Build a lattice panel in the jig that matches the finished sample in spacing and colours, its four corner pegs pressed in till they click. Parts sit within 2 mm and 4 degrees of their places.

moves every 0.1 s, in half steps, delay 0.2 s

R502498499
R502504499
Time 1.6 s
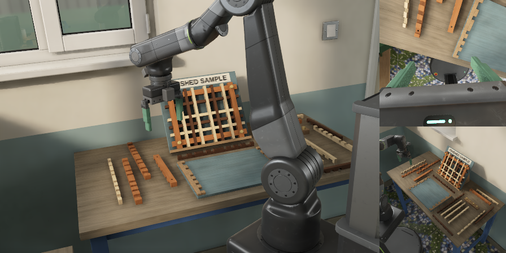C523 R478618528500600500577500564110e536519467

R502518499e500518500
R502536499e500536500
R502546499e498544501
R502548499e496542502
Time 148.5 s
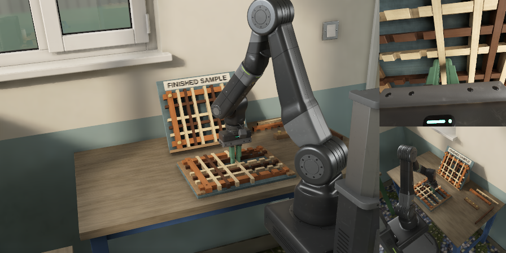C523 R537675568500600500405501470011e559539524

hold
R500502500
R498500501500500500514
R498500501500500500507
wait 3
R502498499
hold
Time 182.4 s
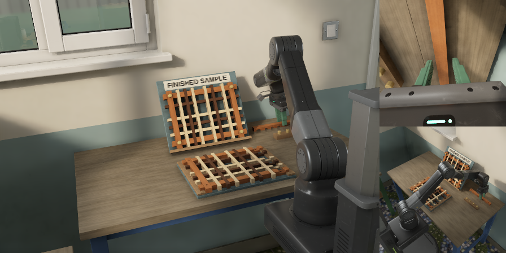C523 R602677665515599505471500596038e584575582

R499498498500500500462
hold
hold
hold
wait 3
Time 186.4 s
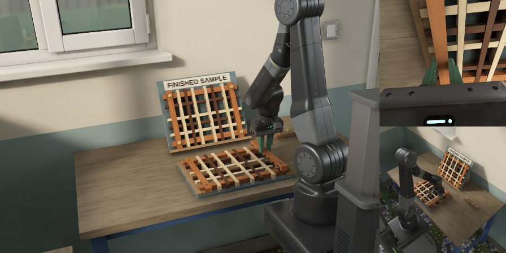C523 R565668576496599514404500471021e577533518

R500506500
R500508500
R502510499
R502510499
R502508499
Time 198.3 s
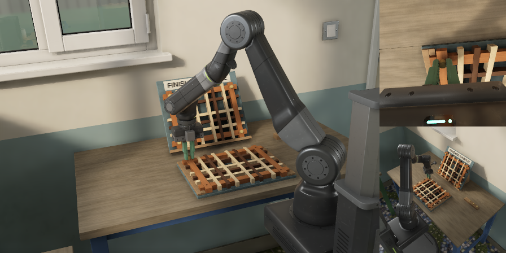C523 R494671574500600500596500530013e540548526

hold
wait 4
R503498501500500500515
R503498501500500500508
hold
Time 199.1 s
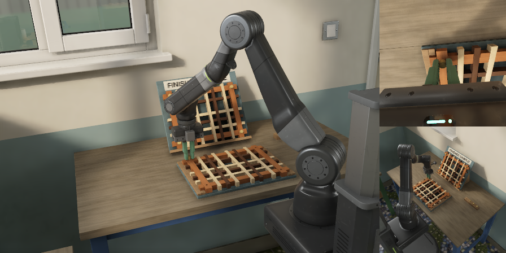C523 R494671574500600499596500529013e540548526

hold
hold
hold
hold
hold
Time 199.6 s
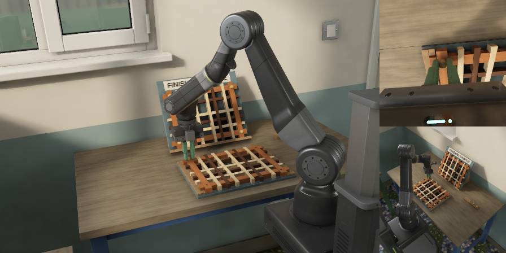C523 R494671574500600499596500529021e540548526

R504496498
R503490497
R501484497
R502482499
R502486499
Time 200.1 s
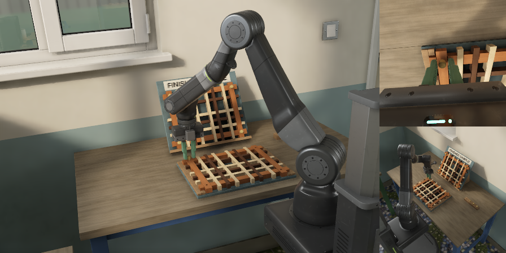C523 R494669574500600499596500529021e541547525

hold
hold
R502498499500500500479
hold
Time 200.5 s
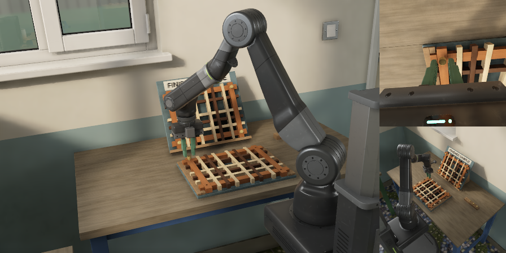C523 R494667574500600499596500529021e542546525

hold
hold
hold
hold
hold
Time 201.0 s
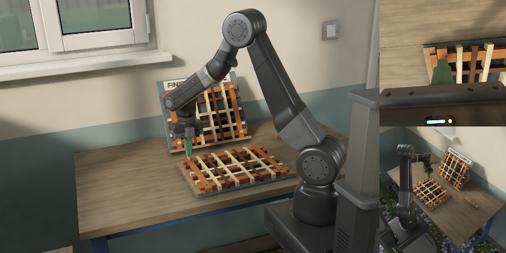C523 R494667574501600499596500530000e541546525

R502502499
R502508499
R502512499
R502512499
R503518501
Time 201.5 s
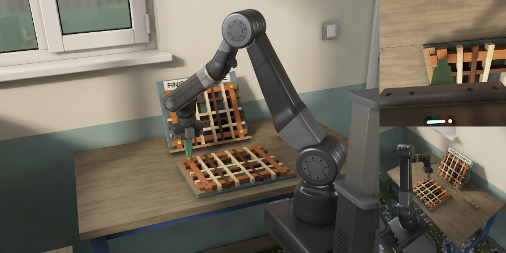C523 R494668574500600500596500530000e541547525

R503520501
R503520501
R503516501
hold
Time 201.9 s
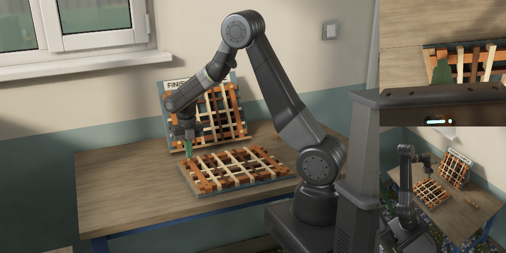C523 R494669574500600500596500530000e540547526

hold
R502508499
R504496500
R511478504
R521460508500500500527
R542460521
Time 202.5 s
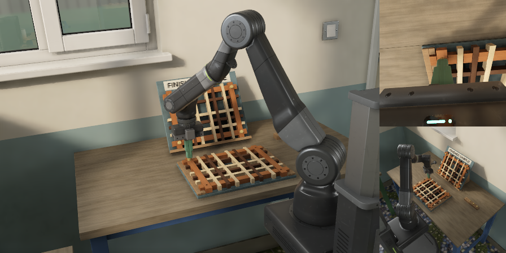C523 R495668575501600499596500529000e542547525

R565474533
R588488547
R605496557
R615498563
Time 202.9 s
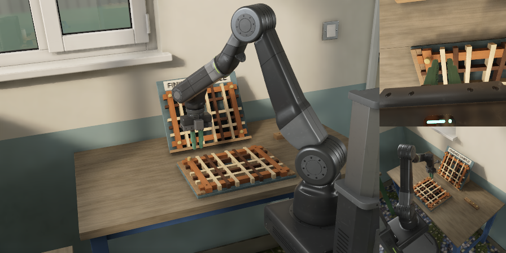C523 R508662581500600499596500530027e550543526

R618498564
R617498562502500499500
R614500561
R614498561
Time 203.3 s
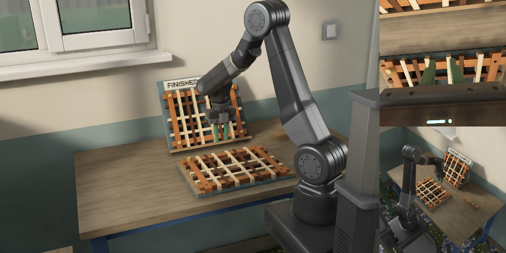C523 R532662595500600499596500530027e561541533

R617496562
R617498562
R617500562
R616502565
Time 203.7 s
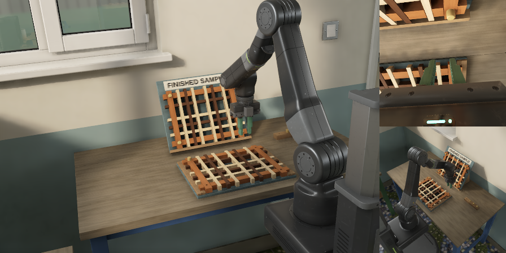C523 R557662609500600499596500529027e570542540

R615502568
R617500567
R613500564
R598500553
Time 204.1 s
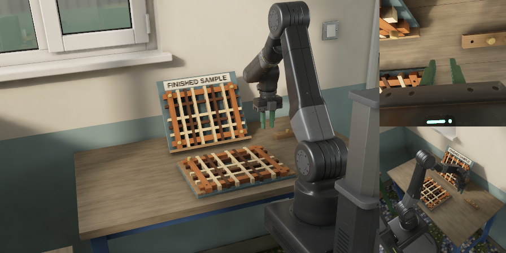C523 R582662623500600499596500530027e580546550

R576500545
R550500529
R529500516
R511498506
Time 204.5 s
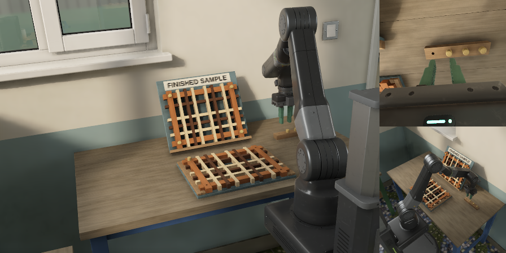C523 R599663633500600499596500530027e587551558

R503498501
hold
hold
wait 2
R497498497
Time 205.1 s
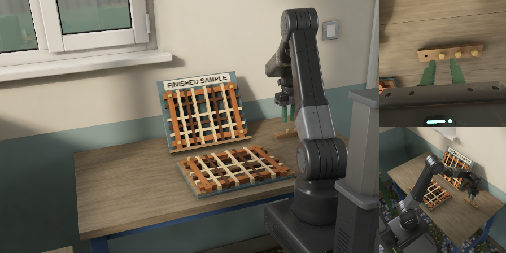C523 R601662634500600500596500529027e588551559

hold
R497500497
hold
hold
R501498497
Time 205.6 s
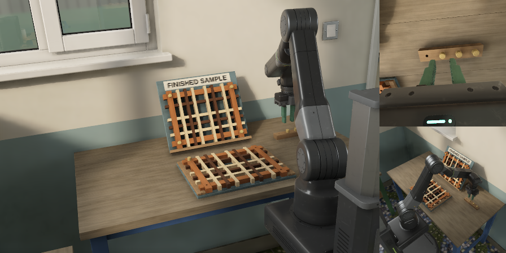C523 R600663634500600500596500530027e588551559

R501502497
R499508498
R499518498
R499528498
R499536498
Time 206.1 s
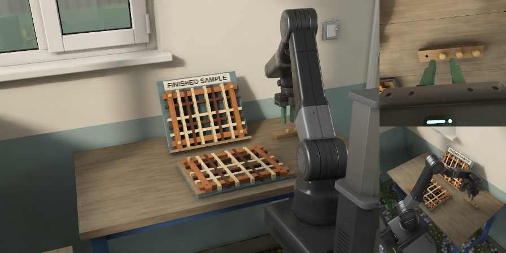C523 R601664634500600500596500529027e588552560

R498536496
R499530498
R501518497
R501508497
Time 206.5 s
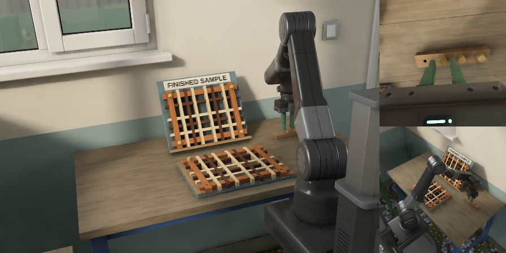C523 R600672633500600499596500529027e588555563

R499502498
hold
R499498498500500500473
hold
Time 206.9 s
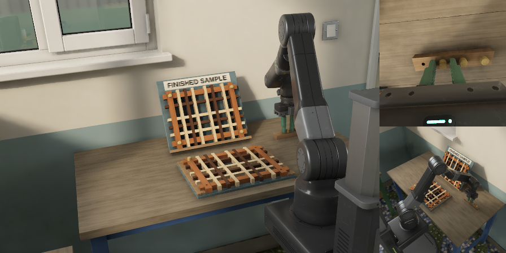C523 R601674634500600500596500529027e588555564

hold
hold
hold
hold
hold
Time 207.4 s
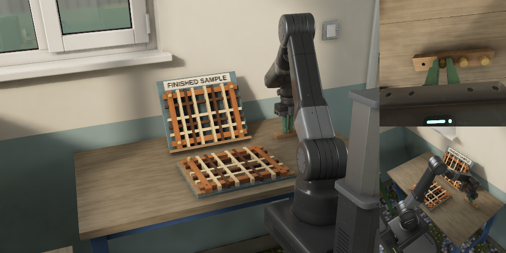C523 R601674634500600500596500529014e588555564

hold
R499490498
R499480498
R498464495
R493452490
R480448478
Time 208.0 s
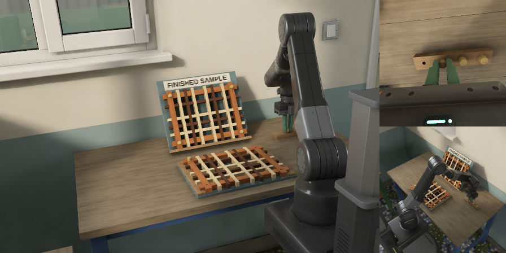C523 R600671633500600499596500529014e588553562

R463456466
R442472447
R425486433
R414494422
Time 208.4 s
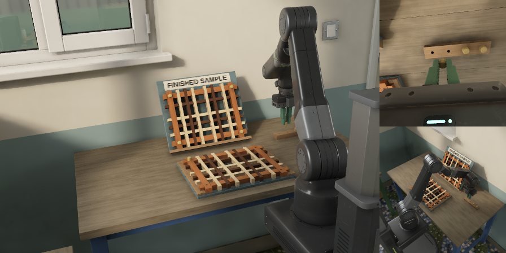C523 R595661628500600500596500529014e584547552

R410498415
R411502410
R414508413
R426516425
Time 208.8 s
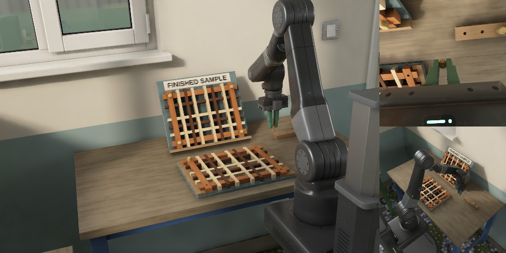C523 R576660611501600500596499529014e577540540

R441520441
R461522460
R479520477
R491514489
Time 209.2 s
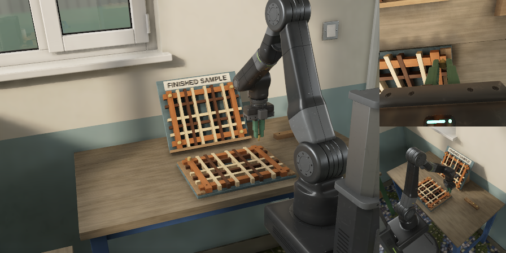C523 R561664597501600500596499530014e572539534

R498508496
R502504499
hold
hold
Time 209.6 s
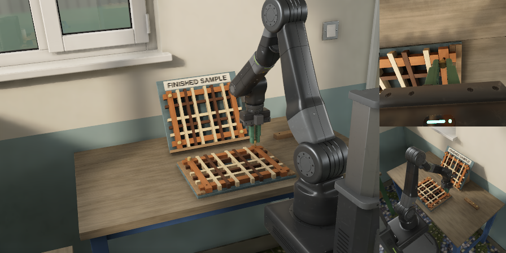C523 R559667595500600500596500529014e571539535

hold
hold
hold
R502498499
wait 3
R501502497
R503506497
R504508498
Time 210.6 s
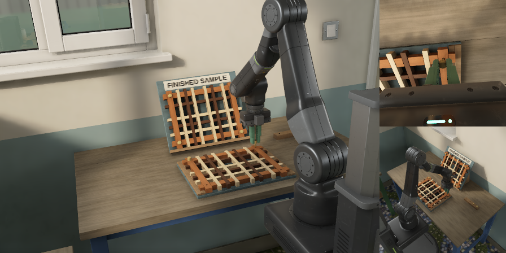C523 R559667595500600500596500529014e571539535

R504508498
R503506497
R501506497
R501510497
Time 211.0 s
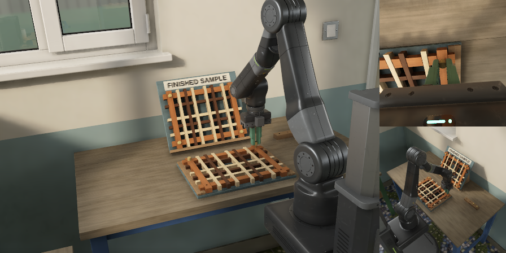C523 R560669595500600500596500530014e571540536

R502512499
R502510499
hold
hold
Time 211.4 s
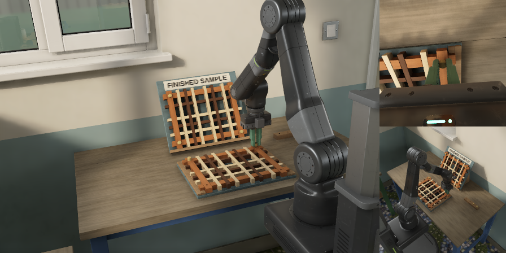C523 R560670595500600500596500530014e570540537

hold
R502502499500500500515
R502500499500500500508
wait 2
R501500497
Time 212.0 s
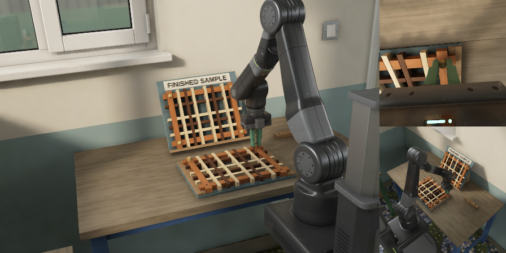C523 R560671595500600499596500530029e570540537

hold
hold
R502492499
R502484499
R499482498
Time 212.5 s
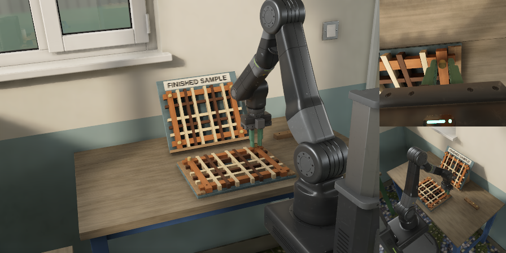C523 R560670595500600499596500530021e570540537

R499484498
hold
hold
hold
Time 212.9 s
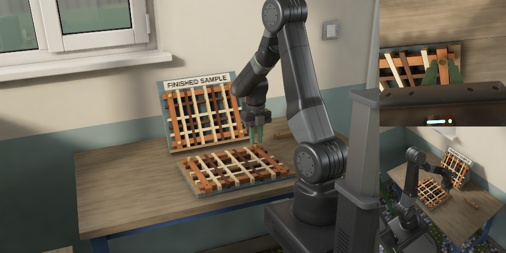C523 R560667595500600500596500530021e571539534

R500498500500500500479
hold
hold
R501500497
hold
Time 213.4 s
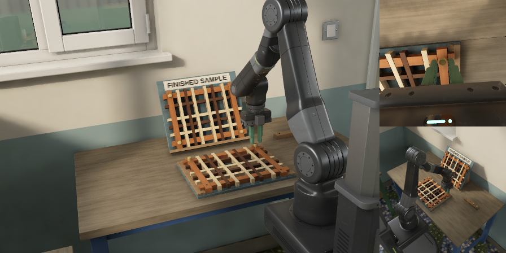C523 R560667595500600500596500530021e571539535

hold
hold
hold
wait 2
R501502497
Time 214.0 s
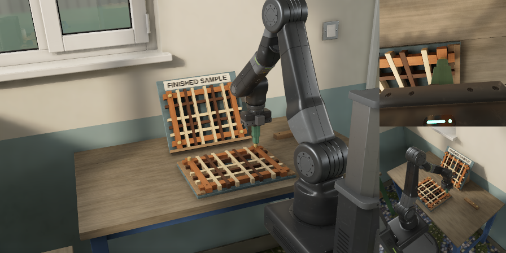C523 R560667595500600499596500530000e571539535

R501506497
R501510497
R500512500
R499516498
R501518497
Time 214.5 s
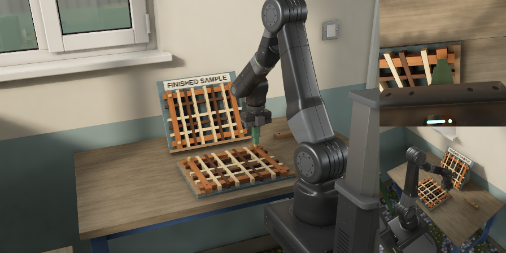C523 R560668594500600500596500530000e571540535

R501518497
R502516499
hold
hold
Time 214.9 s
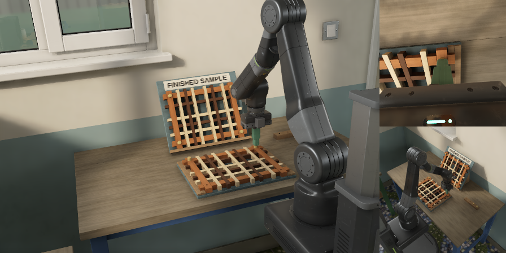C523 R560669595500600500596500530000e570540536

R500506500
R502494499
R509476505
R517458514500500500527
